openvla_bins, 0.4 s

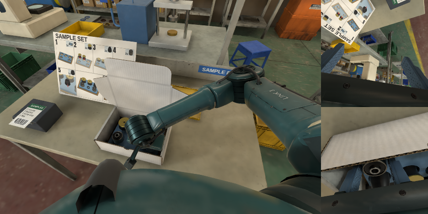R -38 143 559, 7 41 91, -97 -19 16, 48. L -410 -202 304, -35 12 93, -84 41 -37, 110. Base. Head -17 49. Camera 550, 0 -66 -75

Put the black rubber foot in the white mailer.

129 117 116 128 128 128 112 128 128 128 128 128 128 255 128 128 128 128 128
